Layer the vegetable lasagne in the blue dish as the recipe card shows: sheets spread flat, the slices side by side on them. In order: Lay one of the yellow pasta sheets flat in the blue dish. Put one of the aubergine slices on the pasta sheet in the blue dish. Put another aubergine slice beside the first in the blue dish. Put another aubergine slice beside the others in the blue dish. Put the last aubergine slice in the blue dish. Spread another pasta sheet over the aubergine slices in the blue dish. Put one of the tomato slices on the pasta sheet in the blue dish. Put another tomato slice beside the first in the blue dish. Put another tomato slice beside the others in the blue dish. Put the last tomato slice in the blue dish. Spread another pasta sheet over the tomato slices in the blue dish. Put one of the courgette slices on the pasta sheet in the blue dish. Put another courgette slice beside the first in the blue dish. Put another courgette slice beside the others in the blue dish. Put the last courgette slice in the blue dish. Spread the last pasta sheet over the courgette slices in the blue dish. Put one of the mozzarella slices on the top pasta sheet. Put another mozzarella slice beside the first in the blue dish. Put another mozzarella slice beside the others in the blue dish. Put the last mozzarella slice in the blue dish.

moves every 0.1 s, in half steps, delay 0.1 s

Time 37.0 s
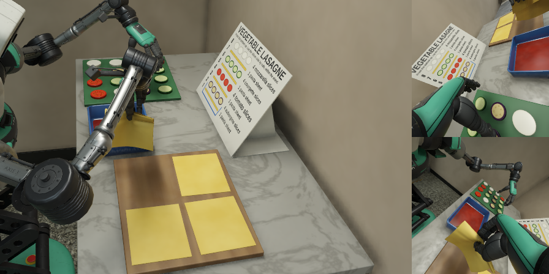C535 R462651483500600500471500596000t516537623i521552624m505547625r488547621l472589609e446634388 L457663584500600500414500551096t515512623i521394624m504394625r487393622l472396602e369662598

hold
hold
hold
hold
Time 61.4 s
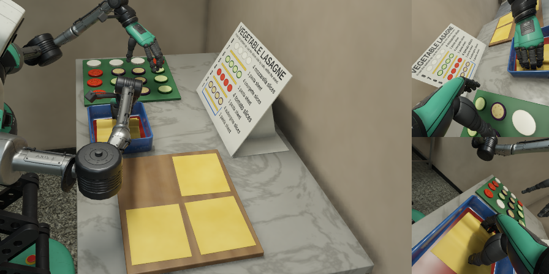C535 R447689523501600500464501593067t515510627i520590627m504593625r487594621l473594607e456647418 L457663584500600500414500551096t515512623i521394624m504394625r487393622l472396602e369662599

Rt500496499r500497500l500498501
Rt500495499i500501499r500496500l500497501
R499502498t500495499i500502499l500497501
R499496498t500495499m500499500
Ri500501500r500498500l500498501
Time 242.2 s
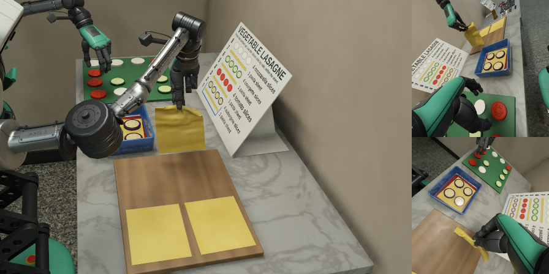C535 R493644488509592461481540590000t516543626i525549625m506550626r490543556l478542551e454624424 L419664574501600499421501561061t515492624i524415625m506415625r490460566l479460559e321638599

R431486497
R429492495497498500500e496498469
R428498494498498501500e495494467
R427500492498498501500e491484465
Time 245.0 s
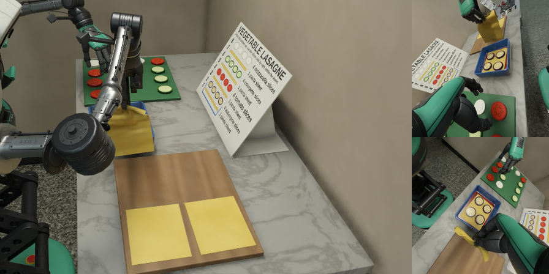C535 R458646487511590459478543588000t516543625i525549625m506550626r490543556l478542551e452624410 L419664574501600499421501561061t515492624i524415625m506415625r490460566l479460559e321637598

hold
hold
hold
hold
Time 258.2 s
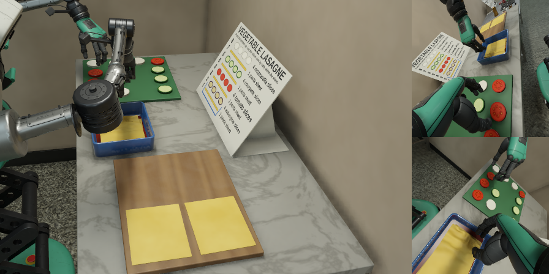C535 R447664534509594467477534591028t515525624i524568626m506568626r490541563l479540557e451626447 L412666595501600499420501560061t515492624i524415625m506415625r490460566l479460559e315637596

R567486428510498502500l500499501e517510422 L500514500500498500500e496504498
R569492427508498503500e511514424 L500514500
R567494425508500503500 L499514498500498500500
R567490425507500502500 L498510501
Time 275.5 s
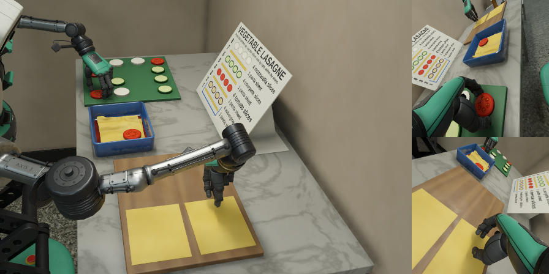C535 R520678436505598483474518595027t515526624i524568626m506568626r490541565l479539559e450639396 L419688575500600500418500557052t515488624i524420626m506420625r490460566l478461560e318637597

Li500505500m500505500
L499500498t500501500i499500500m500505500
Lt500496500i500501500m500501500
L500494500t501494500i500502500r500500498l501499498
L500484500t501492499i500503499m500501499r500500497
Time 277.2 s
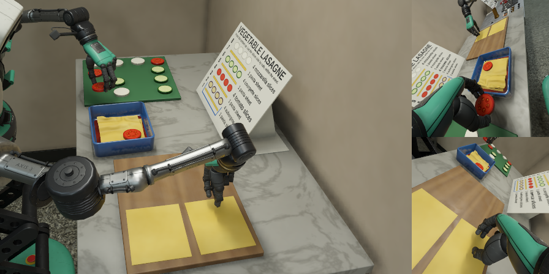C535 R520678436505598483474518595027t515526624i524568626m506568626r490541565l479539559e450639396 L429668549500600500419500559046t515485624i524423625m506424625r490459560l479460554e336638603

L536502413e593500503
L536504413499502498500e595498496
L532518421499502498500e584502493
L523546435e567514492
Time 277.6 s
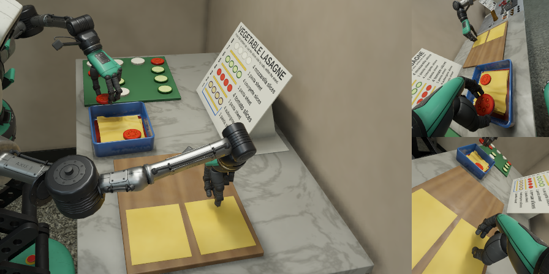C535 R520678436505598483474518595027t515526624i524568626m506568626r490541565l479539559e450639396 L436668532500600500420500560045t515485624i524424625m506424625r490459560l479460554e354639604

L517560459
L507564483
L502554499
L498540504
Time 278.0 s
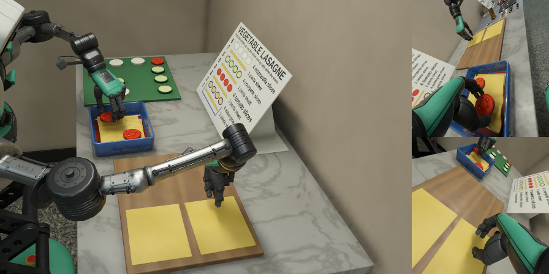C535 R520678436505598483474518595027t515526624i524568626m506568626r490541565l479539559e450640396 L439680524500600500420500560045t515485624i524424625m506424625r490459560l479460554e364642602

L498524501
hold
hold
hold
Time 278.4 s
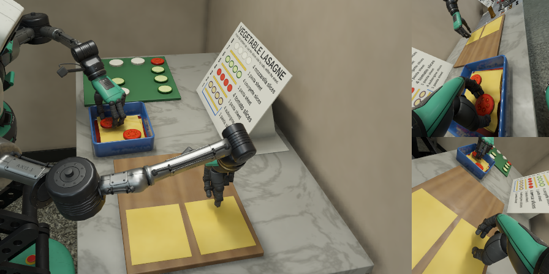C535 R520678436505598483474518595027t515526624i524568626m506568626r490541565l479539559e450640396 L439685525500600500420500560045t515485624i524424625m506425625r490459560l479460554e363644603

hold
L498502501
L498506501
L500506500
L500506500
L500506500
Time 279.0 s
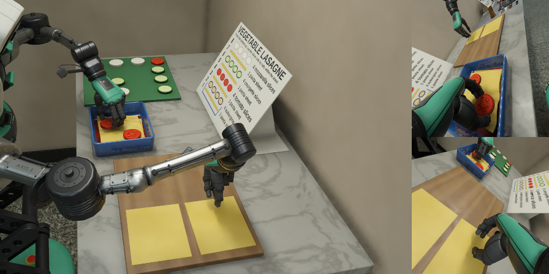C535 R520678436505598483474518595027t515526624i524568626m506568626r490541565l479539559e450640396 L438685525500600500420500560045t515484624i524424625m506425625r490459560l479459554e363644603

L497506500
L497504500
L498504501
L500500500
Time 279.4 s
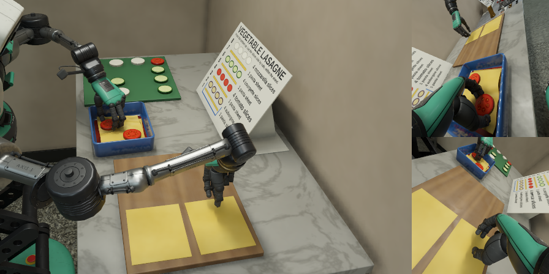C535 R520678436505598483474518595027t515526624i524568626m506568626r490541565l479539559e450640396 L438687525500600500420500560045t515484624i524424625m506425625r490459560l479460554e362645603

L500498500
hold
hold
hold
hold
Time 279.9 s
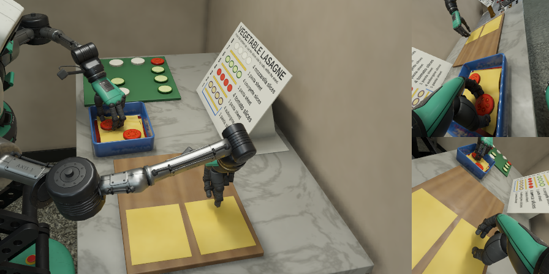C535 R520678436505598483474518595027t515526624i524568626m506568626r490541565l479539559e450640396 L438686525500600500420500560044t515484624i524424625m506425625r490459560l479460554e362645603

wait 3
Lm500502500r500499500
Lt501500500i500499501m500498501r500500502l500500502
Lt500505500i500494501m500493501r500500504l500500503
Lt500507500i500492500m500491500r500501505
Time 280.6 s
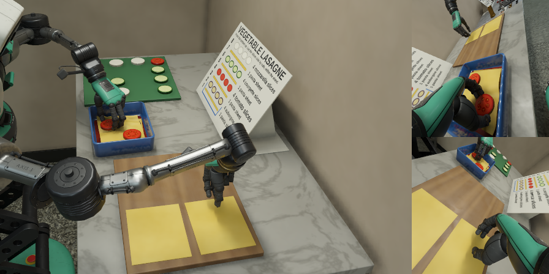C535 R520678436505598483474518595027t515526624i524568626m506568626r490541565l479539559e450640396 L438686525500600500420500560045t515484624i524423625m506424625r490459560l479460555e362645603

Lt500507500r500501504
Lt500504500r500500502l500500502
L497498500r500500501
hold
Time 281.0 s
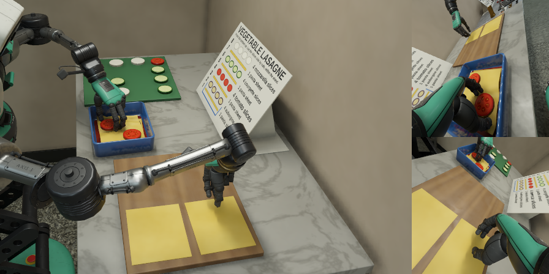C535 R520678436505598483474518595027t515526624i524568626m506568626r490541565l479539559e450640396 L438686525500600500420500560060t515491624i524416625m506415625r490460566l478460558e362645603

Ll501501501
L501498502
hold
L501494502
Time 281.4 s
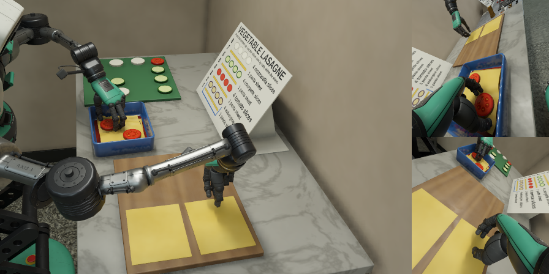C535 R520678436505598483474518595027t515526624i524568626m506568626r490541565l479539559e450640396 L438686525500600500420500560061t515492624i524415625m506415625r490460566l479460559e362645603

L500492500
hold
hold
hold
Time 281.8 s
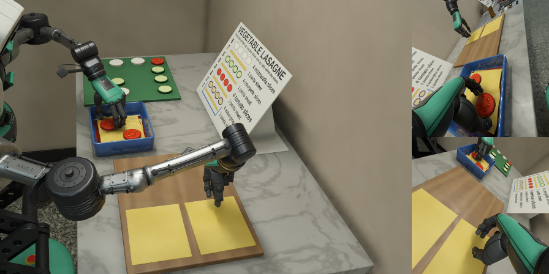C535 R520678436505598483474518595027t515526624i524568626m506568626r490541565l479539559e450640396 L438685525500600500420500560061t515492624i524415625m506415625r490460566l479461559e362644603

L500490500
L499476498
L500456500
L500442503
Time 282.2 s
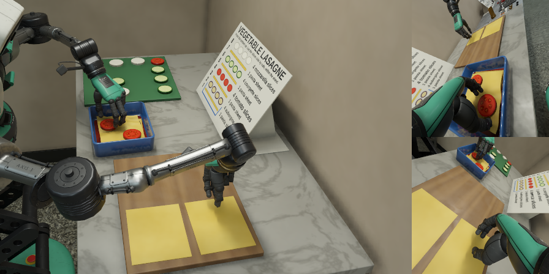C535 R520678436505598483474518595027t515526624i524568626m506568626r490541565l479539559e450640396 L438682525500600500420500560061t515492624i524415625m506415625r490460566l479461559e362644603

L505430517500496500500
L506430534500492500500
L513450560500484500500
L517478581500478500500
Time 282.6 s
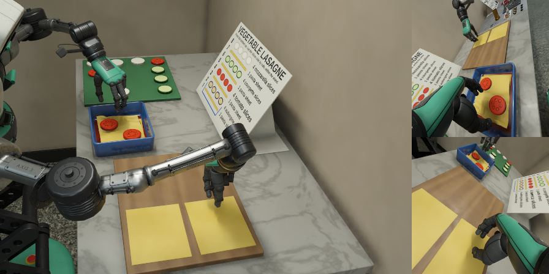C535 R520678436505598483474518595027t515526624i524568626m506568626r490541565l479539559e450640396 L440668531501600500417501555061t515492624i524415625m506415625r490460566l479461559e360640603

L519498592500476500500
L518504596500476500500
L518502596501476502500
L516502595501476502500
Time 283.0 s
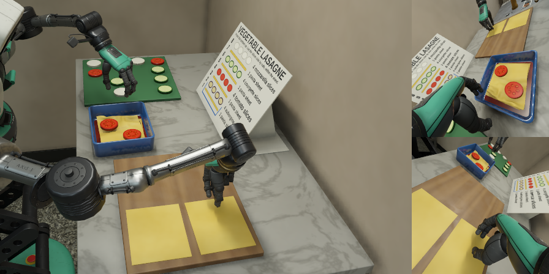C535 R520678436505598483474518595027t515526624i524568626m506568626r490541565l479539559e450640396 L443668548501600500409501542061t515492624i524415625m506415625r490460566l479461559e353640604

L517502592500476500500
L517504592502474499500
L517502592502474499500
L517498592502476499500
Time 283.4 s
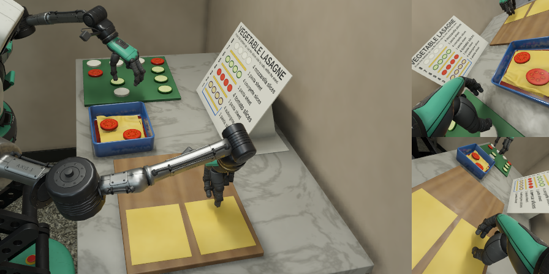C535 R520678436505598483474518595027t515526624i524568626m506568626r490541565l479539559e450640396 L447669567500600500403500526061t515492624i524415625m506415625r490460566l479461559e347640604

L517498592500476500500
L518502591501476502500
L519506592501476502500e500494500
L519506592502476499500
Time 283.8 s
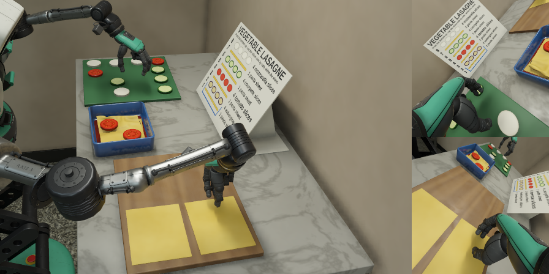C535 R520678436505598483474518595027t515526624i524568626m506568626r490541565l479539559e450640396 L450669585500600500400500510061t515492624i524415625m506415625r490460566l479461559e345640604

L518504593502474499500
L515506590500474500500
L518502591500476500500
L521502591502476499500
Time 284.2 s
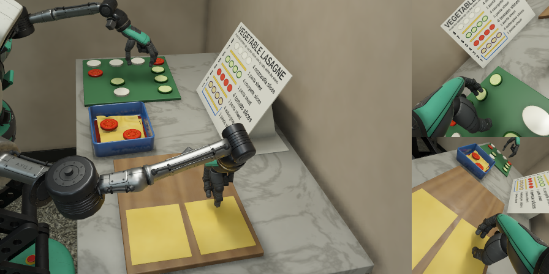C535 R520678436505598483474518595027t515526624i524568626m506568626r490541565l479539559e450639396 L454670604500600499400500492061t515492624i524415625m506415625r490460566l479461559e347640604

L522500592503476500500
L519498592503476500500
L519498592502476499500
L519498592502474499500e536494498
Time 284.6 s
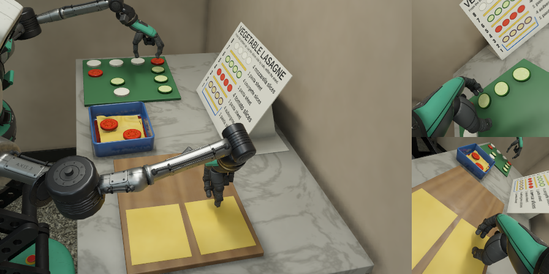C535 R520678436505598483474518595027t515526624i524568626m506568626r490541565l479539559e450639396 L458670623500600500403500476061t515492624i524415625m506415625r490460566l479461559e352641604

L519498592502474499500
L519500592502476499500
L516520582502478499500
L513544566503482500500
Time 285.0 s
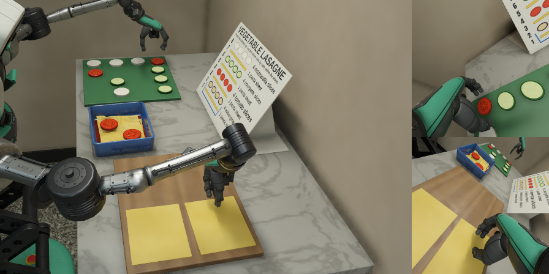C535 R520678436505598483474518595027t515526624i524568626m506568626r490541565l479539559e450640396 L462671641500600499409500460061t515492624i524415625m506415625r490460566l479461559e361640603

L506562540503490500500
L502562517502496499500
L501548502
L503530497
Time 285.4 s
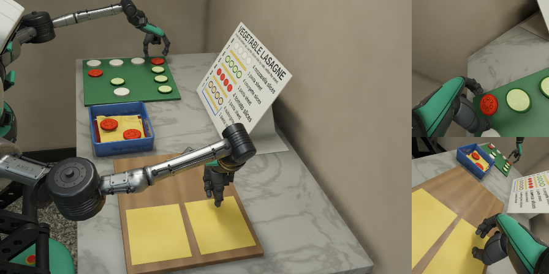C535 R520678436505598483474518595027t515526624i524568626m506568626r490541565l479539559e450640396 L463682649500600500411500453061t515492624i524415625m506415625r490460566l479461559e365643602

L503514497
hold
hold
L499500498
hold
